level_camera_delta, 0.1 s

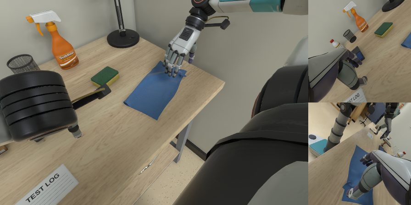R 103 386 483, -1 100 0, -66 -1 -75, 93, tips 16 -8 122, 21 101 120, 4 102 123, -13 103 120, -28 100 99. L -206 354 211, 0 100 0, 70 0 -71, 40, tips 15 -20 122, 21 -75 123, 4 -75 123, -13 -76 120, -28 -77 107. Camera 456, 0 78 63, 100 0 0

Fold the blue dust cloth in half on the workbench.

R500500500500500500500t500499500i500500500m500500500r500499500l500500500 L510499505500502500496t500497500i500502500m500503500r500504500l500504500
